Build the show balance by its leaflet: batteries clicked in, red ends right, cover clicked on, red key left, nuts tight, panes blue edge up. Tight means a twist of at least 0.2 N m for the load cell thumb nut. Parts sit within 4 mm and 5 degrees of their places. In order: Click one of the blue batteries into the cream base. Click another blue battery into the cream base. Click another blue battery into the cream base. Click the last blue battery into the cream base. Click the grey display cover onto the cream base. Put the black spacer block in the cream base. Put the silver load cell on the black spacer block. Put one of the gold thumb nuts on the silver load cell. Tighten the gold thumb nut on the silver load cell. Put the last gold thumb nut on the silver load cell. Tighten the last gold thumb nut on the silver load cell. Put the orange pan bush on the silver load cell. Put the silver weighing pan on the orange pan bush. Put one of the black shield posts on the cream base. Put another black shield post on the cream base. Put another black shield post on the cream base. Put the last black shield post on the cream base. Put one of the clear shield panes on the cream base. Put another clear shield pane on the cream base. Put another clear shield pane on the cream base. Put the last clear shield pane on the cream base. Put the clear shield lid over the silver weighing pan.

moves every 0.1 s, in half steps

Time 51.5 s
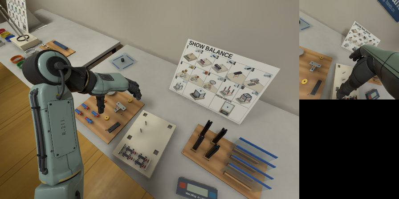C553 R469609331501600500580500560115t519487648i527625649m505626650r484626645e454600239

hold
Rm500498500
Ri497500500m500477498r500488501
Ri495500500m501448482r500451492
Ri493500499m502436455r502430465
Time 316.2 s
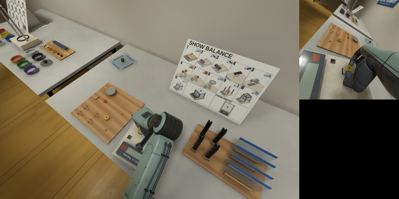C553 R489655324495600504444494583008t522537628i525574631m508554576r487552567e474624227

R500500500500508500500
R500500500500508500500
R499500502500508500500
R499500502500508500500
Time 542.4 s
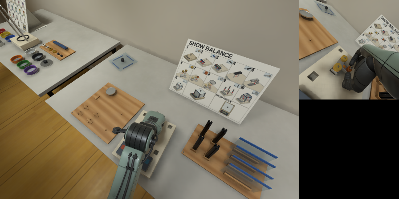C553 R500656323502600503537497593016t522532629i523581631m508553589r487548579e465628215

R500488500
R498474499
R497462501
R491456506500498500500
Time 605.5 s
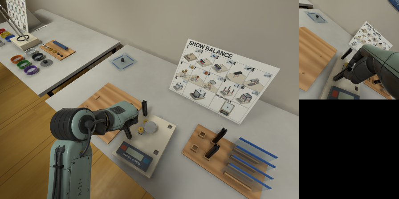C553 R475628317503600503559496580000t520543648i522570649m509554576r487551568e459605209

R499504502
R500504500
R500504500
R500504500
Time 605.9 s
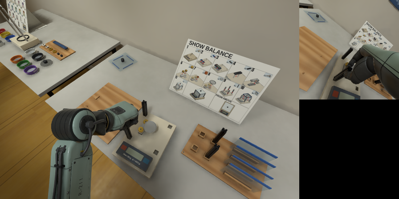C553 R475629317503600503559496580000t520543648i522570649m509554576r487551568e459605209

hold
hold
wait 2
R503500499
R503502499
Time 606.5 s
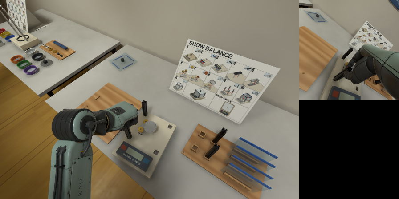C553 R475629317503600503559496580000t520543648i522570649m509554576r487551568e459605208

R500502500
R500502500
R500502500
R500502500
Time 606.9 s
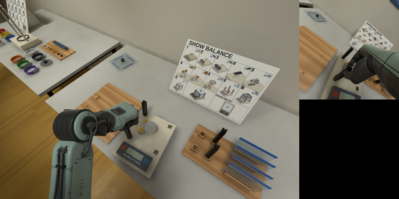C553 R475630317503600503559496580000t520543647i522570649m509554576r487551568e459605208

R500502500
R500504500
hold
R500500500
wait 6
R500498500
R500496500
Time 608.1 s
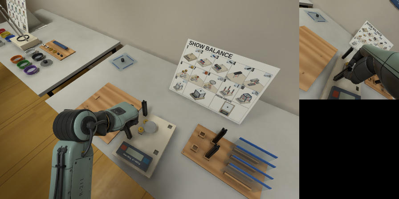C553 R475630317503600503559496580000t520543647i522570649m509554576r487551568e459605208

R500496500
R498496499
R498498499
R500502500
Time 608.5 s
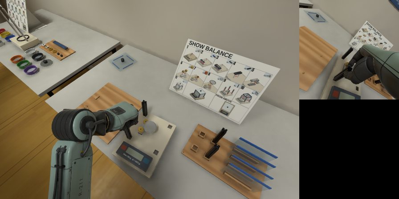C553 R475630317503600503559496580000t520543647i522570649m509554576r487551568e458605208

hold
R500502500
R500502500
R500502500
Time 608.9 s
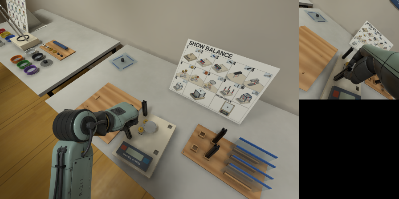C553 R475630317503600503559496580000t520543647i522570649m509554576r487551568e459605208

R500502500
R500502500
R500502500
R500504500
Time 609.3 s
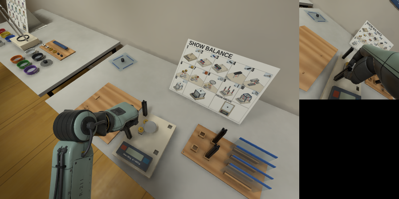C553 R475631317503600503559496580000t520543647i522570649m509554576r487551568e459605208

R500504500
R500504500
R500506500
R501508498
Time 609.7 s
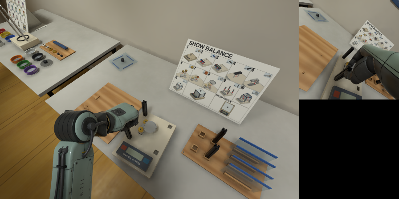C553 R475632317503600503559496580000t520543647i522570649m509554576r487551568e459605208

R501508498
R500508500
R500506500
R500506500
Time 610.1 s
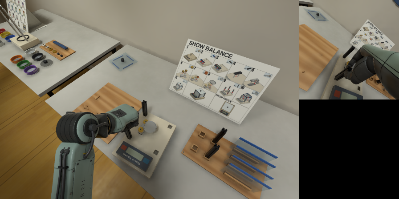C553 R475633317503600503559496580000t520543647i522570649m509554576r487551568e458605207

R500506500
R500506500
R500506500
hold
